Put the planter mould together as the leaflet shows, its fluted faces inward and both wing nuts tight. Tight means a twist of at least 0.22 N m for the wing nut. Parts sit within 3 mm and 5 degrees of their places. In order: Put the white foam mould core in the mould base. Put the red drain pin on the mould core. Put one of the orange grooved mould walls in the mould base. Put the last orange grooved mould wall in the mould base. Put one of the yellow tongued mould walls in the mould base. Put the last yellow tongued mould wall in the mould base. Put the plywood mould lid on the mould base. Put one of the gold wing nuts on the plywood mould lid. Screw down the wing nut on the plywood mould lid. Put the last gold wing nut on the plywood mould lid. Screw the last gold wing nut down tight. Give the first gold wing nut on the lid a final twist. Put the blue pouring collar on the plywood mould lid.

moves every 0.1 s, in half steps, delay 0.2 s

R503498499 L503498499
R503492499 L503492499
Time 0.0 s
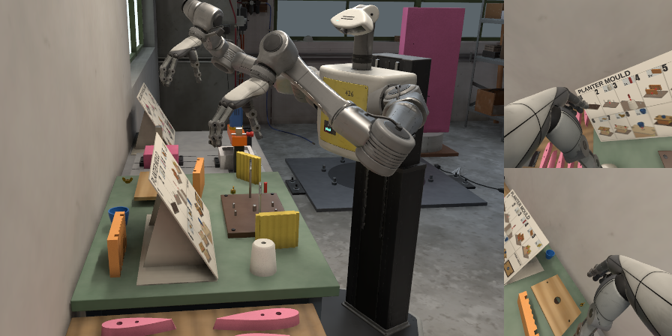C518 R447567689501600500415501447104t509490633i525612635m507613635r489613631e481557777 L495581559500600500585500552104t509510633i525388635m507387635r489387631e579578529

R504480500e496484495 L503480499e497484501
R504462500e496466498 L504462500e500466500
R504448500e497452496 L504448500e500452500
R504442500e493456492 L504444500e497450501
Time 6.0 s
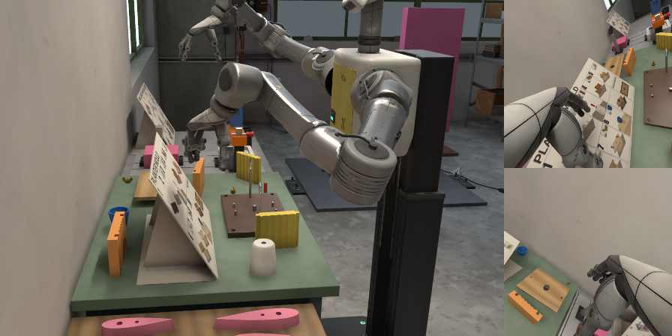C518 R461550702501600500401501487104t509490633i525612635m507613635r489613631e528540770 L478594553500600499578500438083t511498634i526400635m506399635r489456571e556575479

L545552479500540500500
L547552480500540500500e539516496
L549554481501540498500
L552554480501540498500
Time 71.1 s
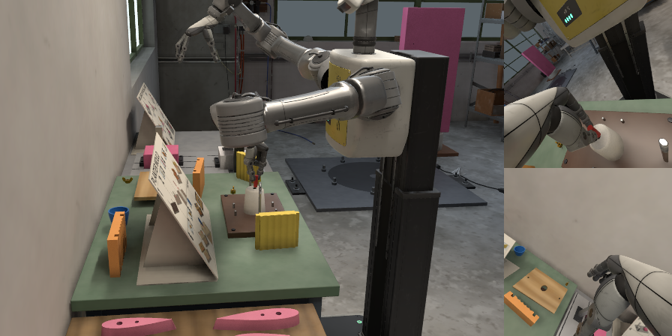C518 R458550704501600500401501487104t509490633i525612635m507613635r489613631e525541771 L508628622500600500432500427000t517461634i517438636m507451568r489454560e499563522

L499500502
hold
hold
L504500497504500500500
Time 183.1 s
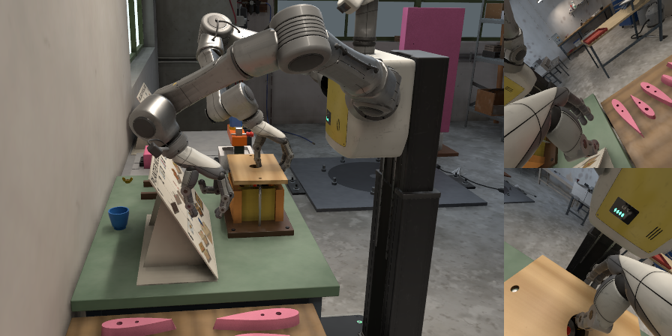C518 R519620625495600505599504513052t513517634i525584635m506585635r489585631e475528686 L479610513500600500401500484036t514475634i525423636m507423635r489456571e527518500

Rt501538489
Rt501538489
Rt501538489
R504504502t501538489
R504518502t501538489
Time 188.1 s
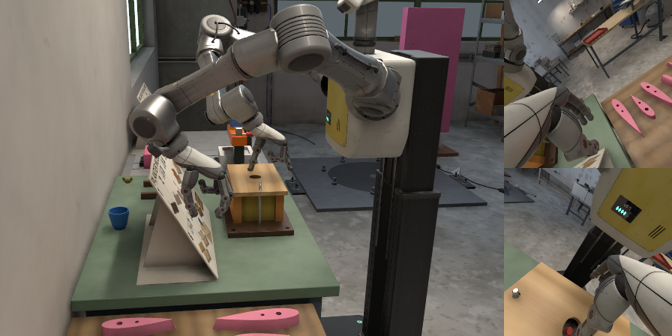C518 R519621625495600505599504513073t509490633i517612634m506547585r489544573e475529686 L479610513500600500401500484036t514475634i525423636m507423635r489456571e527518500

R463476523500482500500t502510501i500492501e504482518
R440478536500472500500t502510500i500491500
R425488546500464500500t502510500i500490500
R416496550500460500500t502509500i500490500
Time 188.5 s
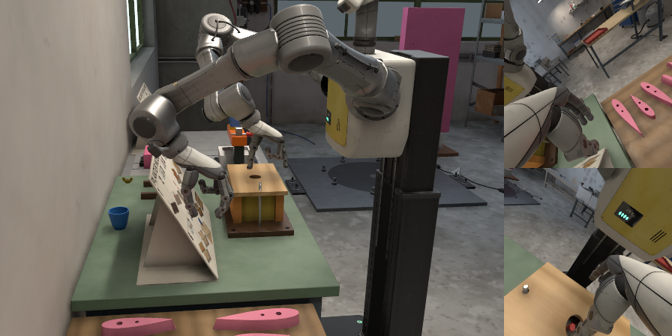C518 R515619627495600505598504519063t510498634i517606635m506547580r489544571e475528688 L479610513500600500401500484036t514475634i525423636m507423635r489456571e527518500

R414496551500460500500t502510500i500490500
R414496549500460500500t502510500i500490500
R416498550500460500500t502510500i500490500
R416500550502460501500t502509500i500489500
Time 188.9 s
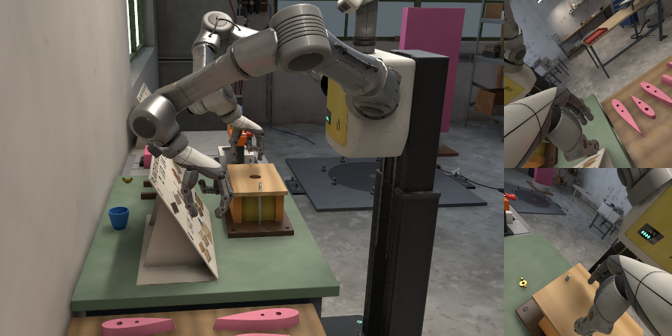C518 R498617637495600502590503544044t512510634i517593635m506547580r489543571e476527694 L479611513500600500401500484036t514475634i525423636m507423635r489456571e527518500

R417502553501460503500t501508500i499490500e504492509
R415500552501458503500i500495500e504492509
R413498553502458501500t500501500i500497500e503496511
R413498553502460501500t499498500e502500510
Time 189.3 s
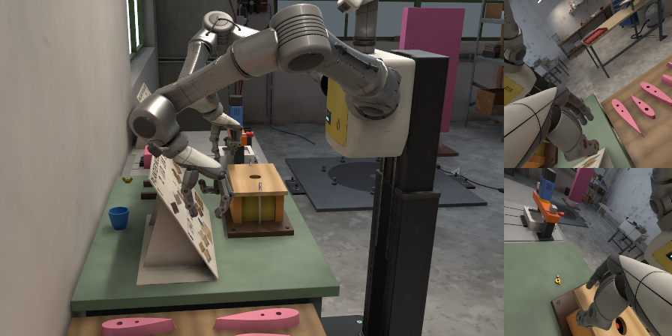C518 R481617646496600500574503567025t514522634i516580635m506547580r489543571e476526699 L479610513500600500401500484036t514475634i525423636m507423635r489456571e527518500

R413498553502460501500t500503499i500493499m500500499r500500499
R413498553501458503500t500501500i500499500m500501500r500500501
R414498551502458501500t500504500i500497500r500500501
R414500551502460501500t500500501i500502500
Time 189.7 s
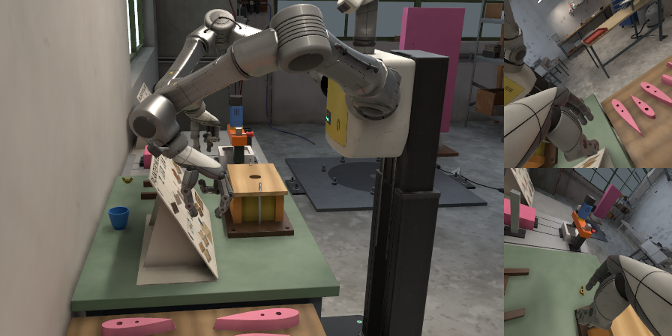C518 R463617656497600499553503585022t514523634i517576635m506546580r489544571e477525702 L479610513500600500401500484036t514475634i525423636m507423635r489456571e527518500

R414500551502460501500m500500501
R412500550501460503500t500499500
R412498550501458503500
R413498553501458503500e501500507
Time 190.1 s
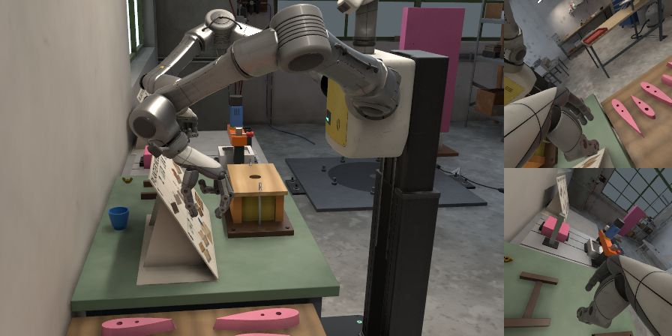C518 R448617665499600498530502595020t514525634i517576635m506547580r489544572e478525705 L479610513500600500401500484036t514475634i525423636m507423635r489456571e527518500

R413498553502460501500
R414500551501460503500
R414502549501458503500
R416504550501458503500
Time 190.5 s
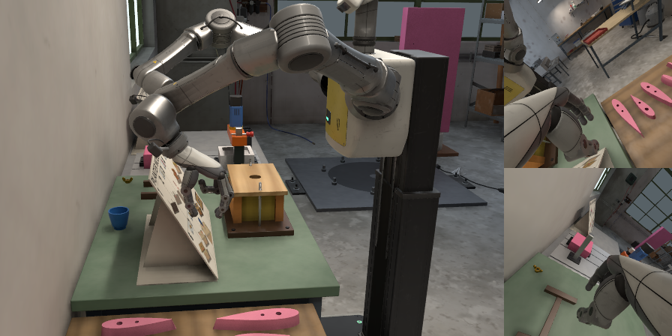C518 R430617675500600498502502600021t514525634i517577635m506547580r489544572e478525708 L479610513500600500401500484036t514475634i525423636m507423635r489456571e527518500

R416506550501460503500
R414518549501460503500
R414532549501460503500
R425556544501464503500
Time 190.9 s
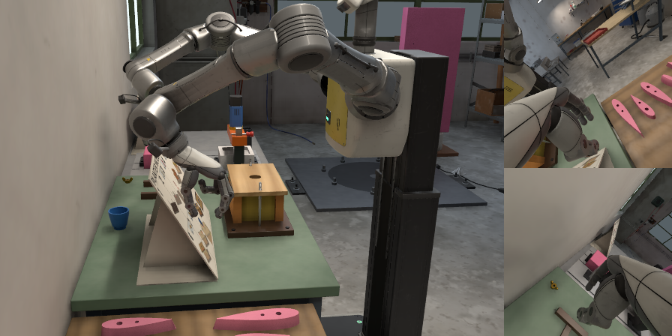C518 R410618686501600498471502596021t514525634i517577635m506547580r489544572e478528711 L479610513500600500401500484036t514475634i525423636m507423635r489456571e527518500

R440578536501470503500
R464596521501482503500
R484600509500492504500
R497590501
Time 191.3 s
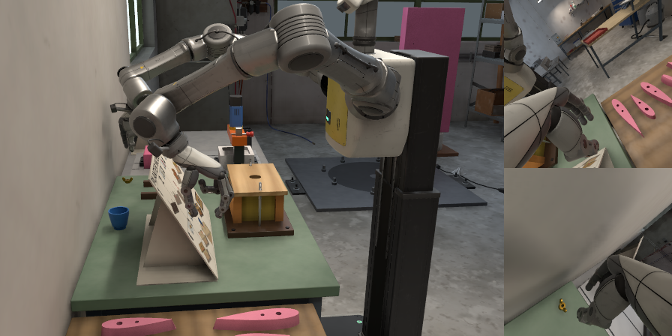C518 R396626694502600499450502587021t514525634i517577635m506547580r489544572e476539712 L479610513500600500401499484036t514475634i525423636m507423635r489456571e527518500

R503570499
R503538499
R503512499
hold
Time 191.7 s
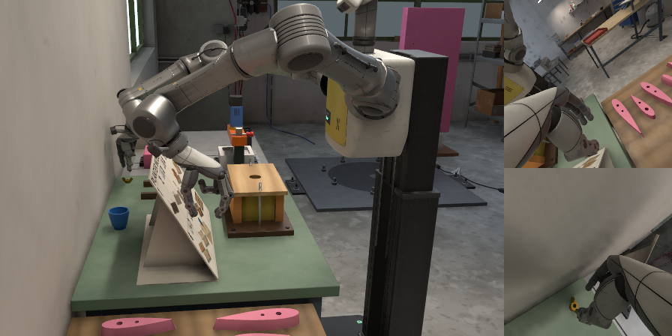C518 R392646696502600499445501584021t514525634i517577635m506547580r489544572e474552709 L479610513500600500401500484036t514475634i525423636m507423635r489456571e527518500

hold
R504512500500504500500
R507528499500506500500
R507536499
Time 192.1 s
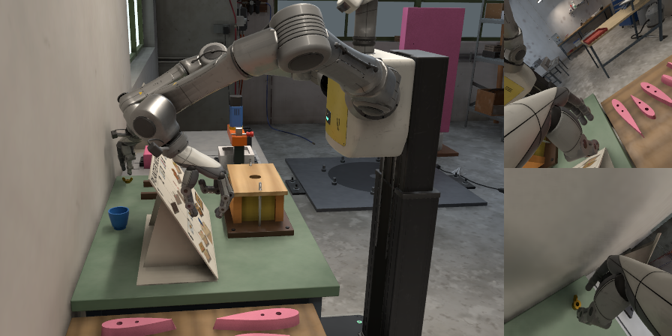C518 R392648696501600499445501584021t514525634i517577635m506547580r489544572e474553708 L479610513500600500401500484036t514475634i525423636m507423635r489456571e527518500

R504534502
R504528502
R504520502
R504508502
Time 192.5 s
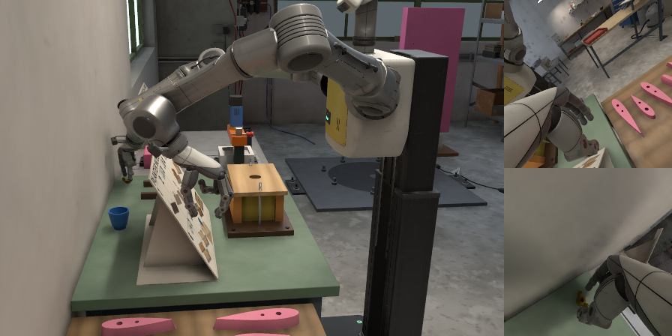C518 R393655696501600499448501585021t514525634i517577635m506547580r489544572e474558706 L479610513500600500401500484036t514475634i525423636m507423635r489456571e527518500

hold
Ri499500500
L502498501
Rt500502500
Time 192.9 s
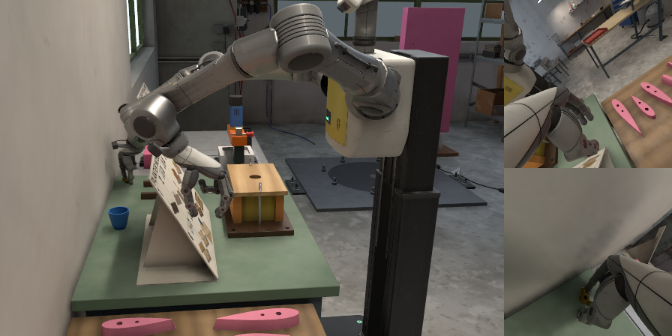C518 R393657696501600499447501585021t514525634i516577635m506547580r489544572e474560705 L479610513500600500401500484036t514475634i525423636m507423635r489456571e527518500

Rt501505500i500497500
hold
Rt501505500i500496500
Rt501504500i500496500
Rt501504500i500496500
Rt501504500i500495500
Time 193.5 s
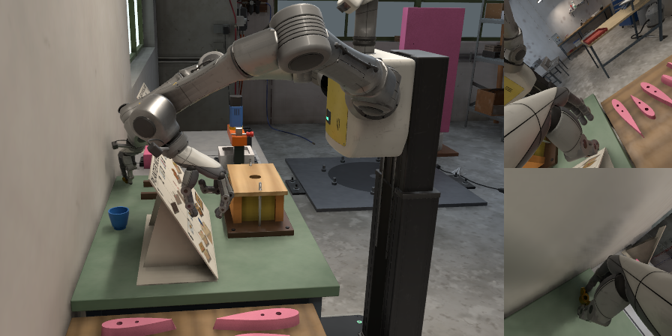C518 R393657696501600499447501585016t515529634i516575635m506547580r489544572e474560705 L479610513500600500401500484036t514475634i525423636m507423635r489456571e527518500

Rt501504500i500495500
R504500500500502500500t501504500i500494500
Rt500504500i500494500
R503500499500500500500t501504500i501493500
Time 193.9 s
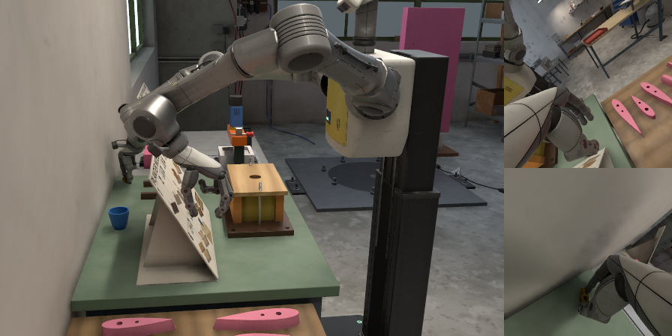C518 R393657696500600500448501585010t516534634i516572636m506547580r489544572e474560705 L479610513500600500401500484036t514475634i525423636m507423635r489456571e527518500

Rt501504500i501493499
Rt500501500i500496499
Rt501506498i501491497m500500499r500500499
Rt501512496i502486496m500500496r500500497
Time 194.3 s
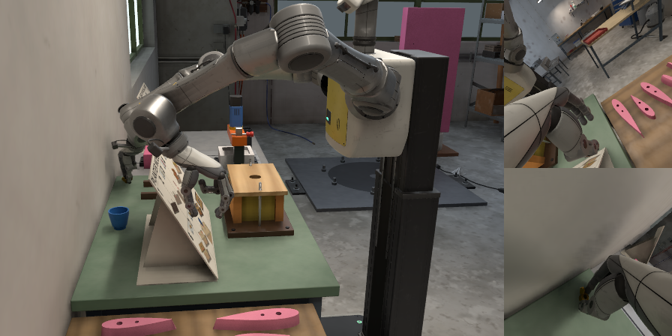C518 R393657696500600500448500585004t516537635i517568636m506547580r489544572e474560705 L479610513500600500401500484036t514475634i525423636m507423635r489456571e527518500

R504500500t502517494i503483494
Rt502516494m500500497r500500497
R504496500t502516494m500500497r500500497
R507480499t501516495m500500497r500500497
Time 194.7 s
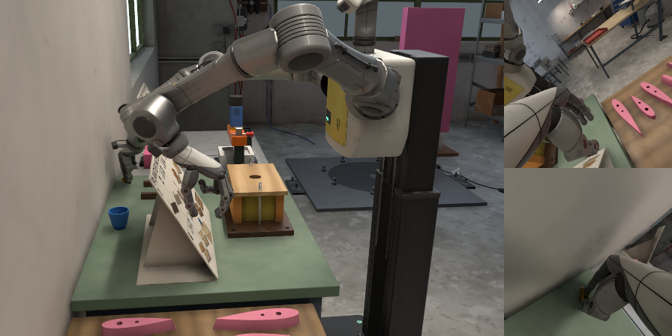C518 R393657696500600500448500585002t517538634i517566636m507547577r489544569e474560705 L479610513500600500401500484036t514475634i525423636m507423635r489456571e527518500

R513458498500504500500t501515495m500500497r500500497
R537442490500514500500t501516495i502484495m500500497r500500497
R567442477500524500500t502517495m500500497r500501497e503438506
R588446468500532500500t502517494m500500497r500501497
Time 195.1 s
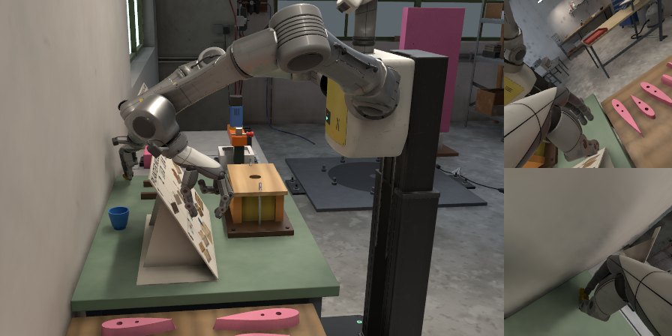C518 R394652696500600500450500586003t516538634i517565635m507547573r489544565e474557707 L479610513500600500401500484036t514475634i525423636m507423635r489456571e527518500

R598452462499536497500t502516494m500500497
R602458462499538497500t502516494m500500497r500501498
R603462460499540497500t502515495m500501498
R605464461502540496500t502515495r500501499
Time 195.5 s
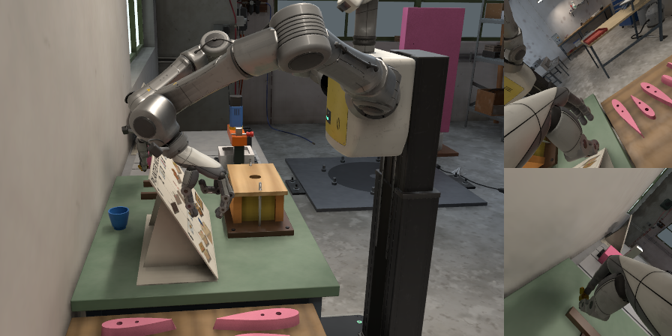C518 R412642689499600499470501595002t517539634i517566636m507548570r489545562e475543709 L479610513500600500401500484036t514475634i525423636m507423635r489456571e527518500

R608464460500540496500t502515495m500501499r499501499
R609464458500540496500t502516495e502476488
R607464457499540497500t502516495
R603466455500540496500t502516495
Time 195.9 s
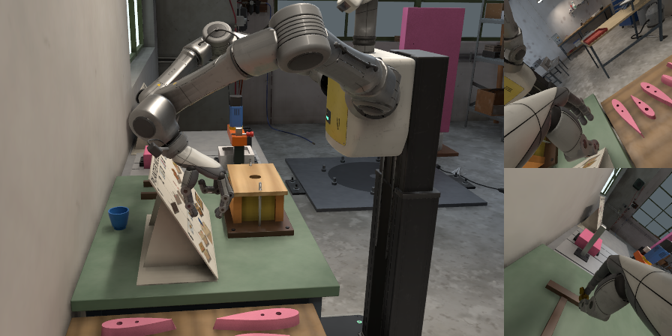C518 R433635680499600499497501600003t517539634i517566636m507549568r489546560e476535710 L479610513500600500401500484036t514475634i525423636m507423635r489456571e527518500

R601466455500540496500t502516494
R603466455499538497500t502516494
R605466456499538497500t502516494
R607464457499540497500t502515495
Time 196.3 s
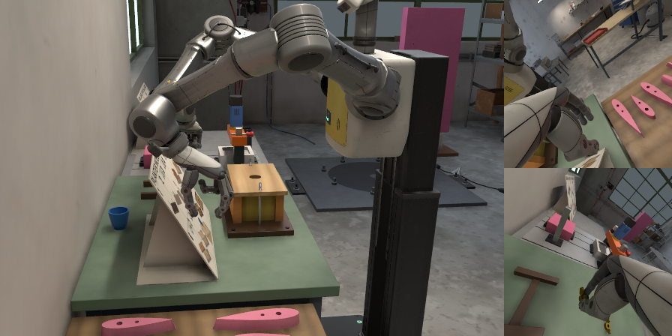C518 R454628671499600499524501597003t517539634i517566636m507549568r488546560e477531709 L479610513500600500401500484036t514475634i525423636m507423635r489456571e527518500

R607464457499540497500t502515495e501488489
R606462459499540497500t502515495e503482490
R606462459500540496500t502515495
R606466459500540496500t502515495
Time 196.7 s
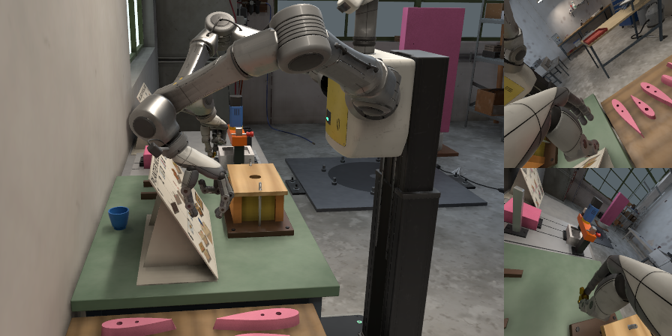C518 R475621662498600499549501587003t517539634i517566636m507549568r488546560e478527708 L479610513500600500401500484036t514475634i525423636m507423635r489456571e527518500

R605474461499540497500t502515495
R594482464499536497500t502515495
R580494470497530496500t502515495
R551514482497518496500t502515495
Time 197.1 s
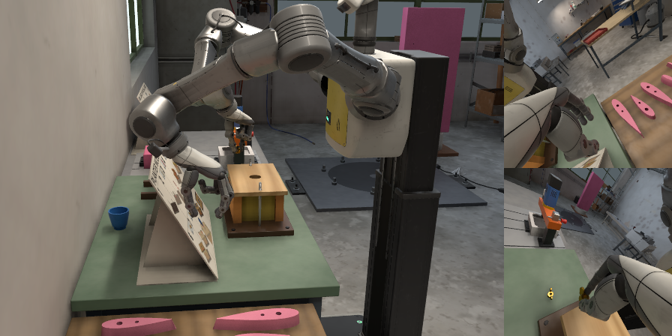C518 R495615654498600500571501571003t517539634i517566636m507549568r488546560e478525706 L479610513500600500401500484036t514475634i525423636m507423635r489456571e527518500

R524528493t502515495
R507524499498502499500t502515495
Rt502515495
Rt502515495
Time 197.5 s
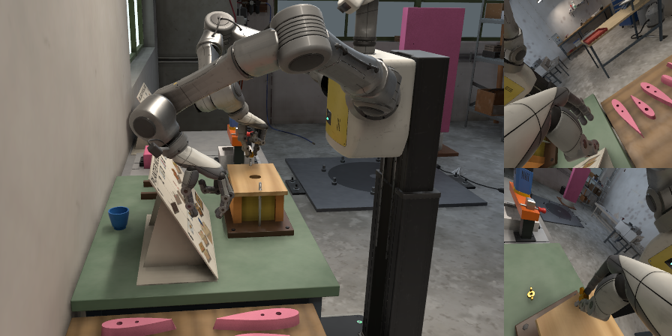C518 R504618650500600500578500563003t517539634i517566636m507549568r488546560e477527704 L479610512500600500401500484036t514475634i525423636m507423635r489456571e527518500

Rt502515495
Rt502515495
R500498500504500500500t502515495
R499500497509500500500t502515495
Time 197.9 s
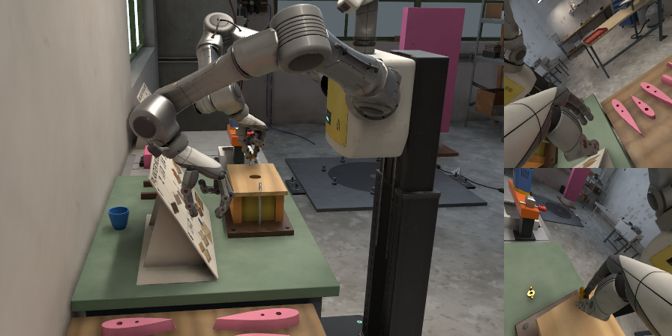C518 R504619650499600500578501562003t517539634i517566636m507549568r488546560e477528704 L479610513500600500401500484036t514475634i525423636m507423635r489456571e527518500

R499500497508500502500t502515495
Rt502515495
Rt502515495
Rt502515495
